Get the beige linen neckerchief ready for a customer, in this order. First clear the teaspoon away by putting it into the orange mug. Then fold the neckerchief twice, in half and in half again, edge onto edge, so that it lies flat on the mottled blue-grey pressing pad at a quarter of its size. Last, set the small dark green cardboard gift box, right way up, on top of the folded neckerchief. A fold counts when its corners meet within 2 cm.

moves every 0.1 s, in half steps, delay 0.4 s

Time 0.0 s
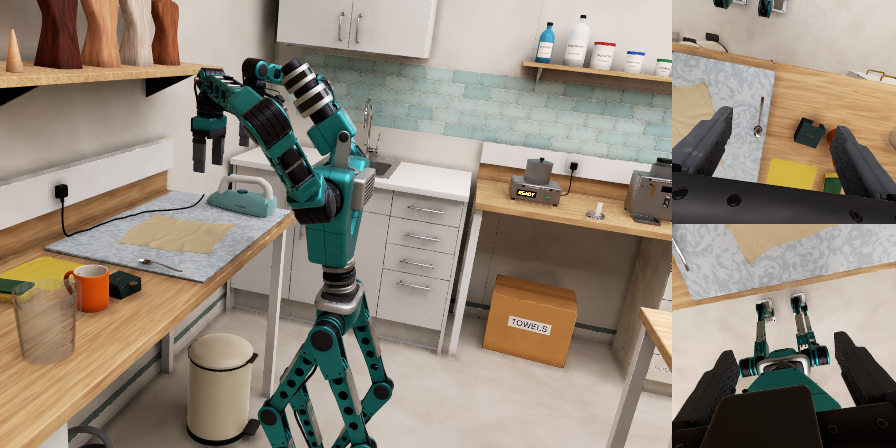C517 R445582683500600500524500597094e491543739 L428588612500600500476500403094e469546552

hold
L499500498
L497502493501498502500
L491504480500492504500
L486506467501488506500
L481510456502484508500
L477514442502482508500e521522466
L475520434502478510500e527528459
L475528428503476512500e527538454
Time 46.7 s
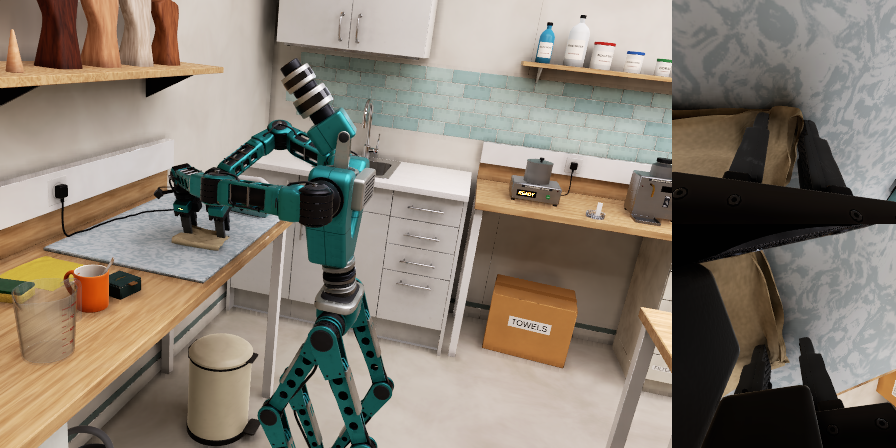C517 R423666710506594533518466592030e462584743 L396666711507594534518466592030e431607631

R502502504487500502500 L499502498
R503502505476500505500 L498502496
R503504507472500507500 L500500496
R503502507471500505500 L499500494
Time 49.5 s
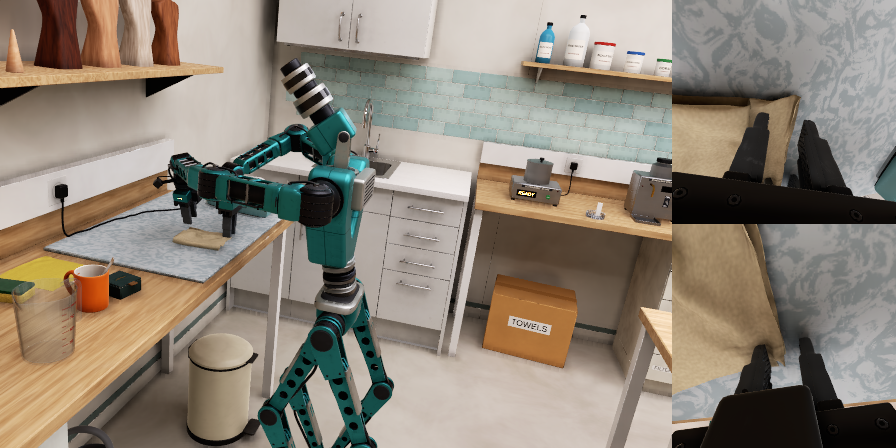C517 R428668712499600500519500598030e476588761 L395657710507594534518466592030e429602628

hold
R500492500 L495492480500500500506
R500484500 L488482457500500500518
R499478498e503494501 L483476431e474478426
R496478497e501486497 L481476414500498500524
R489480496 L479480399495484498500
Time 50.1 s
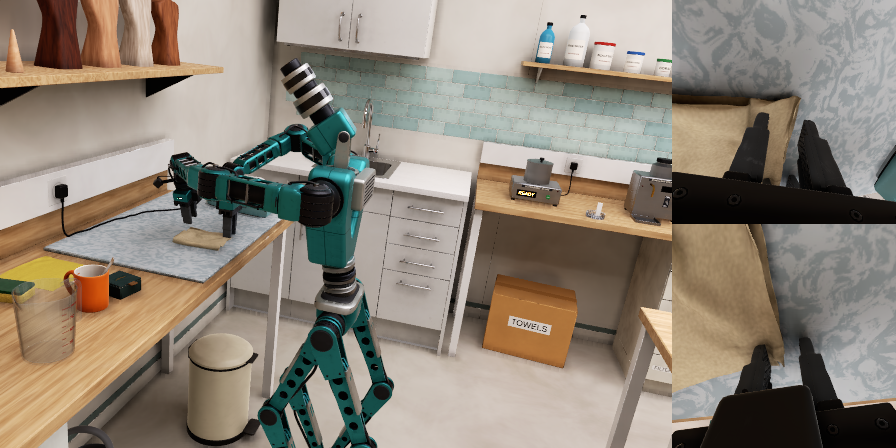C517 R428668712499600500519500598030e476588761 L395657709507594534518466592030e429602628

R481484493 L481486394491470495511
R478490491 L483492393488460494500
R475496490500500500497 L484500391488458493506e500482416
R473500490 L484504391488458493500e506480420
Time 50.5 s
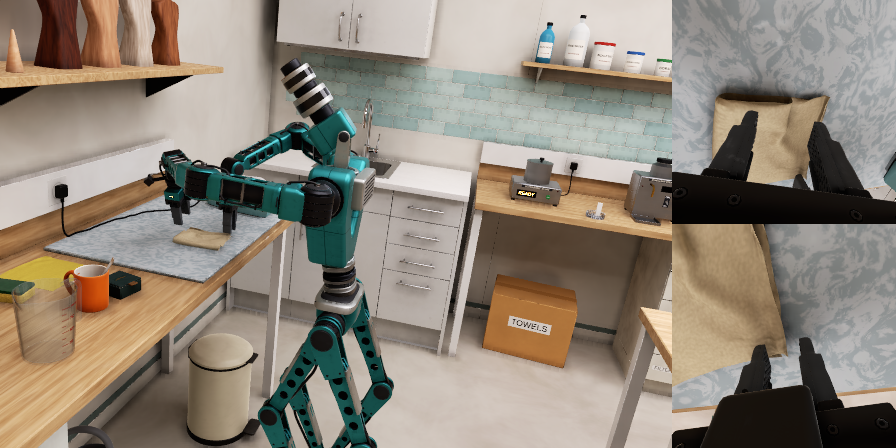C517 R427664711500600500519500598030e477586761 L391652693505594533516466593054e424598613

R473500490 L484504391488456494506e511480424
R479500492 L484504392488456494500
R486498493 L486502391488458493506
R492498497 L485502390488458493500
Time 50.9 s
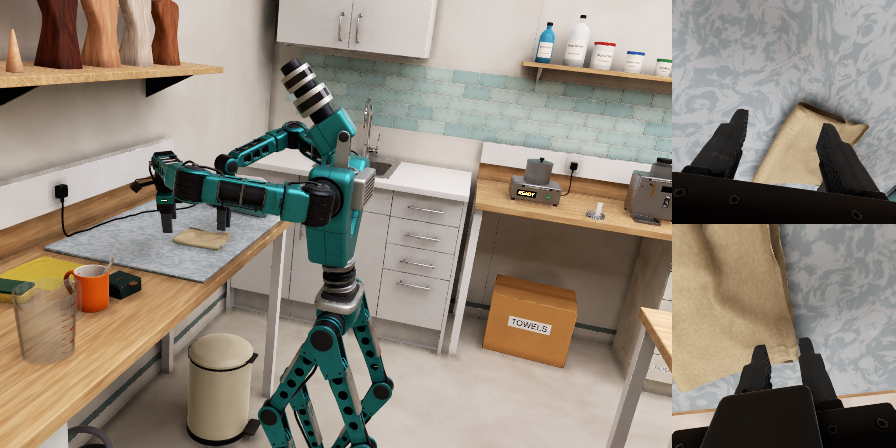C517 R422662709500600500519500598027e474585758 L387650669501596527485474595066e422594592

L485504390488458494505e519490442
L486502391487456495500
L486502391487456495506
L486504391488458494500
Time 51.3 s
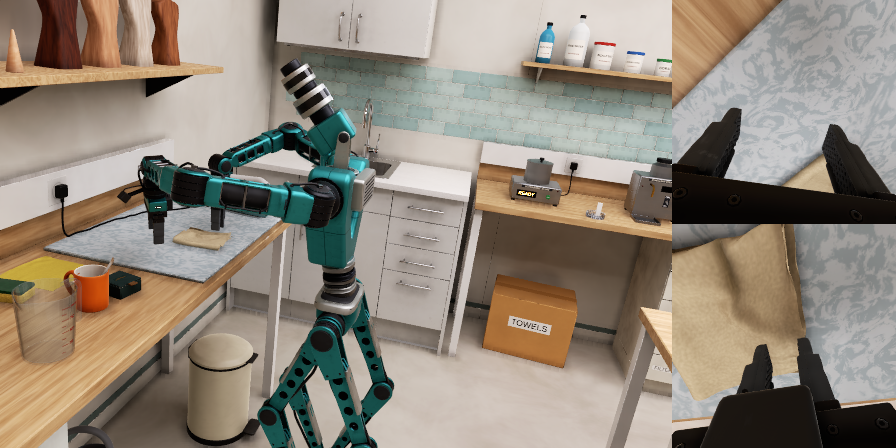C517 R418661708500600500519500598027e471586755 L384651645498598518454483587079e425591575

L487506393488458494504e522498458
L489516408488462494500e519500469
L490528427491470495500e512508479
L494538459495484498500e506514488
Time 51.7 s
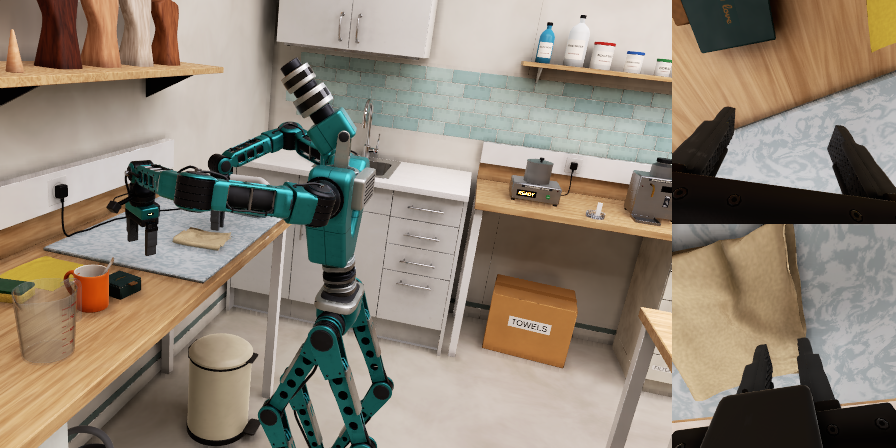C517 R418661708500600500519500598027e470586755 L381652620497600508427493568090e430590562

L499538483e502512495
L501522497
hold
hold
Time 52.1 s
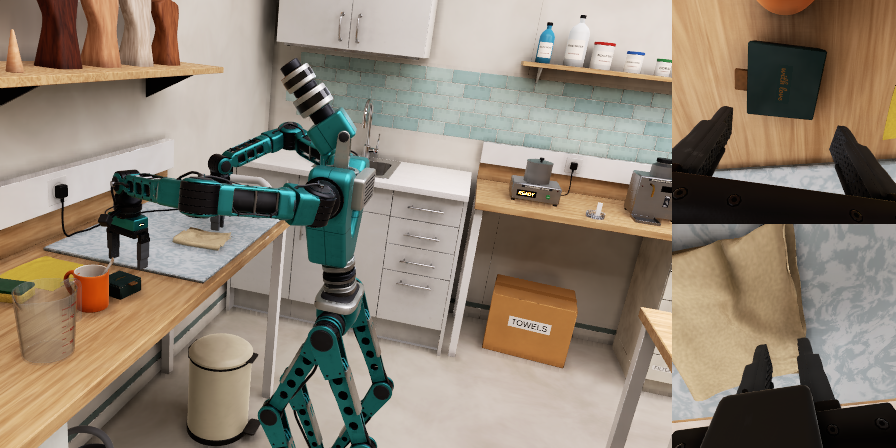C517 R418662708500600500519500598027e470586755 L379655603500600501412499548094e435591555

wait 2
R479504503489500501500
R460510508481500502500
R456518510479500503500 L498502501
R465522506484500503500
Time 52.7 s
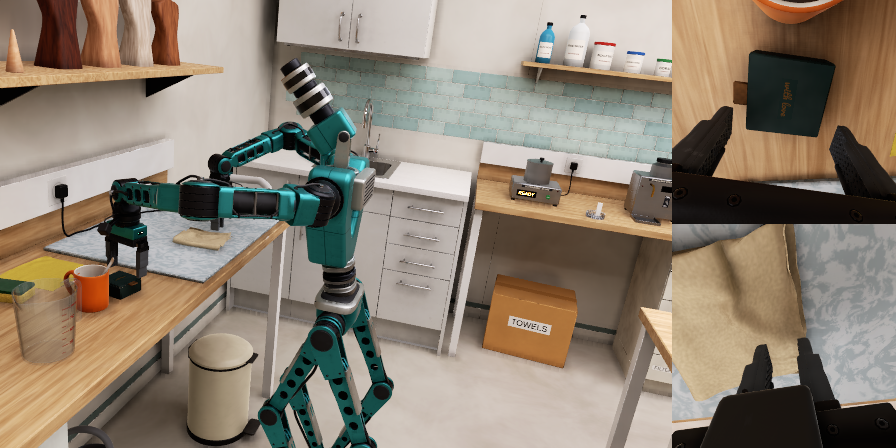C517 R418661708499600500519500598027e470586755 L379660601500600500412500547094e435593554

R481524502
R496522500498500501507
R499514494501500502500
R499504485504500500514
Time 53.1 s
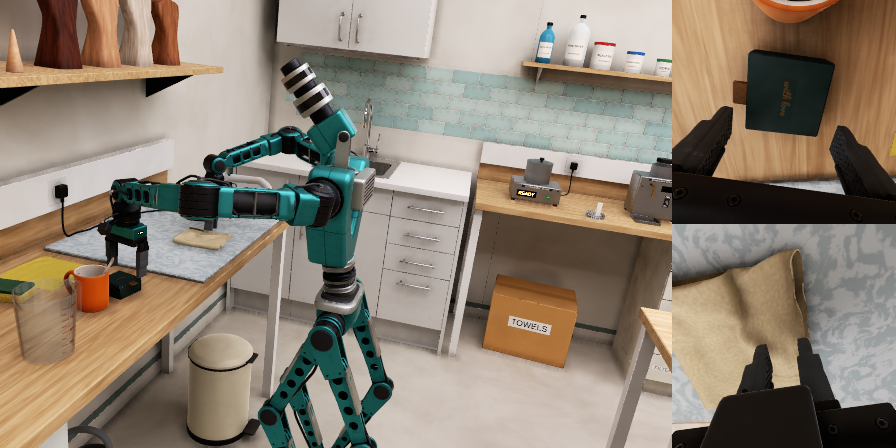C517 R411664709498599489519511598027e470591756 L379660601499600500412500547094e435593554

R500502480506500499500 L500500500
R499504479506500499510
R500502476504500500500e483492479
R500502476504500498514e486490480
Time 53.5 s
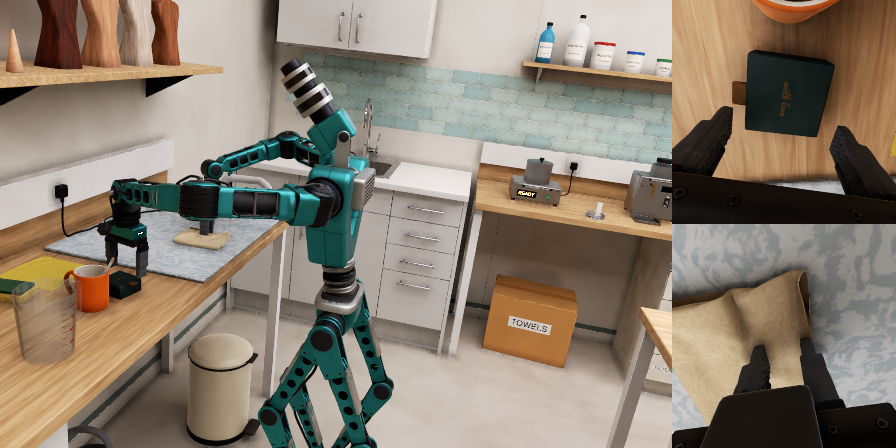C517 R409668709497599486519514597034e469594756 L379660601499600500412499547094e435593554

R499502479504500498500
R499502483504500498517
R499502485504500498500
R498502486502500499518
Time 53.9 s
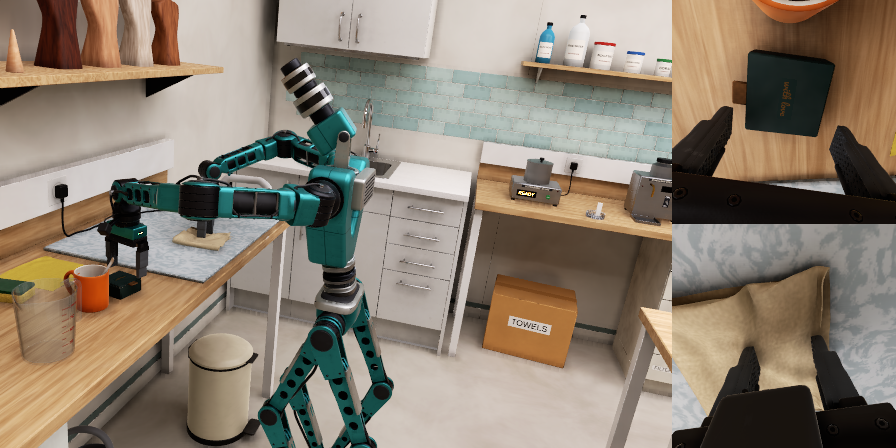C517 R409668704498600491519510598052e466592752 L379660601499600500412500547094e435593554

R498502486502500499500
R498502487
R498502492
hold
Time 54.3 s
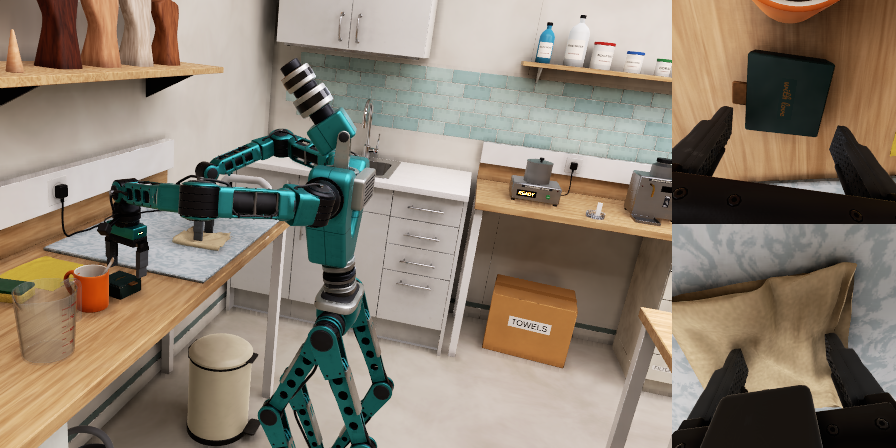C517 R408668700499600494519506598077e464592748 L379660601500600500412500547094e435593554

hold
hold
R500492500
R500482500500500500493
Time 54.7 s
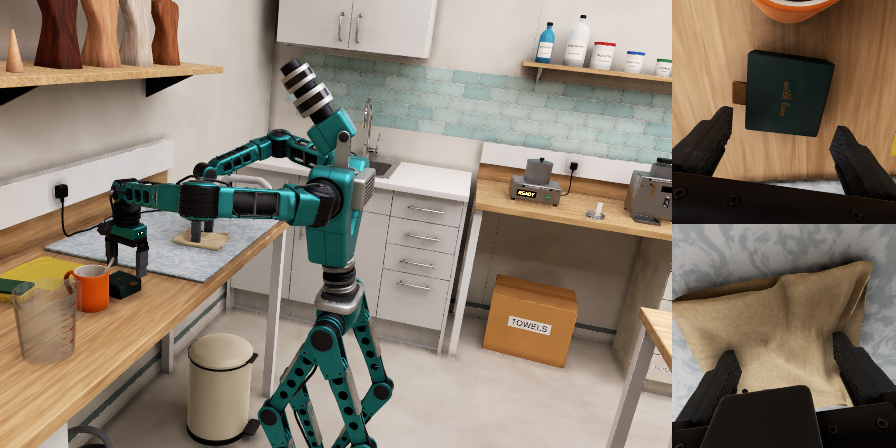C517 R408668698499600495519505598091e462592746 L379660601499600500412500547094e435593554

R503474501
R507470506498500501479
R515478513496500502500
R522492518492500502475
R526498521490500502500
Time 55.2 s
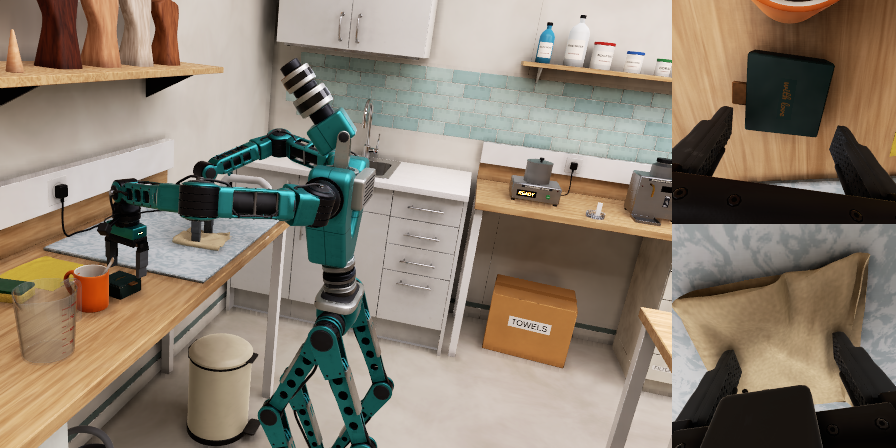C517 R408666698499600495519505598091e462591746 L379660601500600500412500547094e435593554

R528498522487500502475
R529496524487500502500e537498540
R529498524487500502474
R529498524487500502500
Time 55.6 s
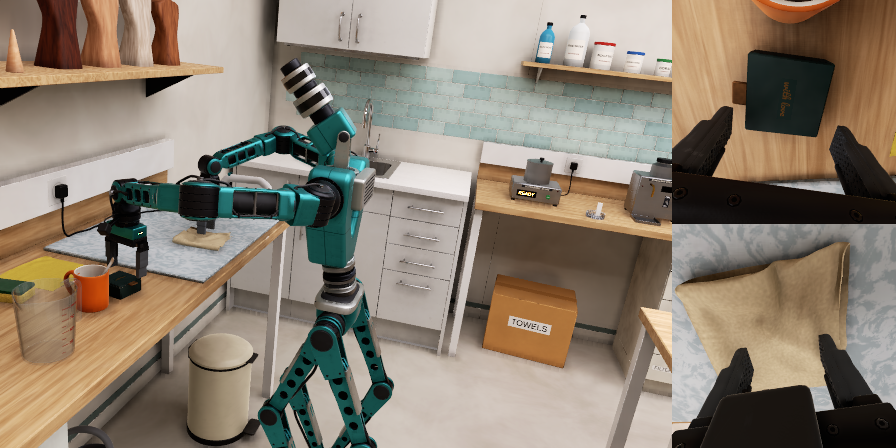C517 R411662700498600492519508598061e466589751 L379660601500600500412500547094e435593554

R529498524489500501481
R525496519490500502500
R520498515492500502500
R511500508
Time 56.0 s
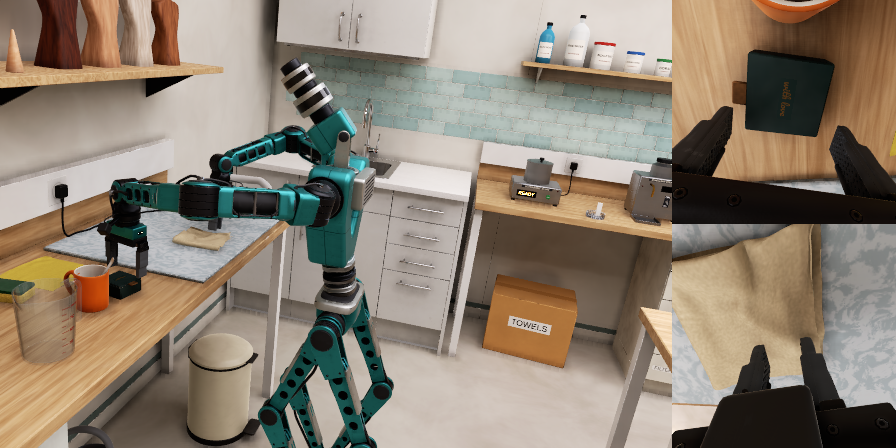C517 R417661705496598483519518597027e474589760 L379660601500600500412500547094e435593554

hold
hold
R500514500
R501526502
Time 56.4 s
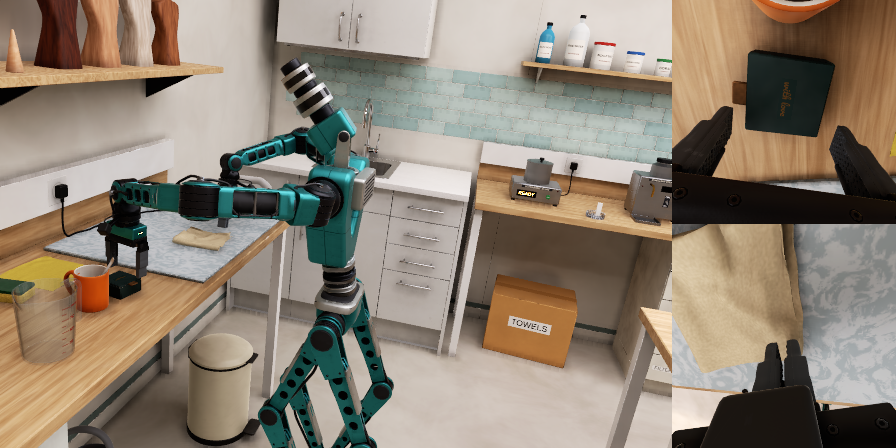C517 R423661710495597475518525595007e482591767 L379660601500600500412500547094e435593554

R499528503
R500524500
R500520500
R499514498
